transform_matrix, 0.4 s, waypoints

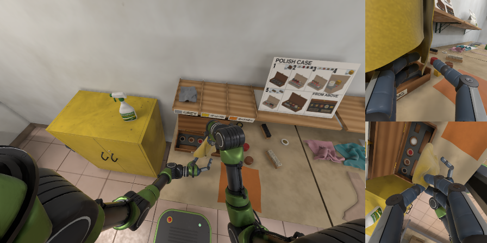R 480 -75 1183, 21 0 -98, -85 -49 -19, 0, tips 0 -6 147, 12 4 147, -12 2 147. L 475 -92 962, 70 -71 7, -71 -70 0, 24, tips 0 21 146, 12 -19 147, -12 -20 147. Base. Camera 106 10 1811, 59 9 -80, 14 -99 0
right matrix: 0.482 -0.850 0.213 0.480 -0.870 -0.493 0.002 -0.075 0.103 -0.187 -0.977 1.183; gripper: 0.000; thumb: 0.000 -0.006 0.147; index: 0.012 0.004 0.147; middle: -0.012 0.002 0.147
left matrix: -0.051 -0.713 0.699 0.475 0.048 -0.701 -0.712 -0.092 0.998 -0.003 0.070 0.962; gripper: 0.024; thumb: 0.000 0.021 0.146; index: 0.012 -0.019 0.147; middle: -0.012 -0.020 0.147
base: 0.000 0.000 0.000

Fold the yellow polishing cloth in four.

right matrix: 0.481 -0.850 0.213 0.480 -0.870 -0.492 0.002 -0.074 0.103 -0.187 -0.977 1.183; thumb: 0.000 0.006 0.141; index: 0.012 -0.004 0.144; middle: -0.012 -0.006 0.144
left gripper: 0.009; thumb: 0.000 0.013 0.146; index: 0.012 -0.010 0.147; middle: -0.012 -0.011 0.147
